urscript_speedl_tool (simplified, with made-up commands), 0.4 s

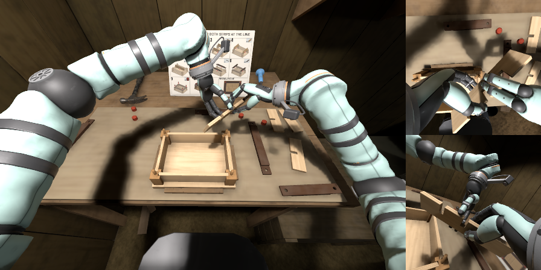R 92 280 335, -55 83 5, -62 -45 65, 4, tips 13 30 104, 20 46 105, 5 46 105. L 64 274 313, 64 42 -64, 30 -91 -30, 41, tips 14 -13 105, 20 -66 105, 5 -66 105. Base. Head 1 42. Camera 462, 0 77 63, 100 0 0

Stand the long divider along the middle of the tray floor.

right: speedl(in_tool([0.000, 0.000, 0.000, 0.00, 0.00, 0.00]), a=5)
right: rq_move(255)
right: set_thumb([0.000, 0.000, 0.000])
right: set_index([0.000, 0.000, 0.000])
right: set_middle([0.000, 0.000, 0.000])
left: speedl(in_tool([0.000, 0.000, 0.000, 0.00, 0.00, 0.00]), a=5)
left: rq_move(94)
left: set_thumb([0.000, 0.018, 0.000])
left: set_index([0.000, -0.017, 0.000])
left: set_middle([0.000, -0.017, 0.000])
set_base([0.000, 0.000, 0.000])
set_head([0.00, 0.00])
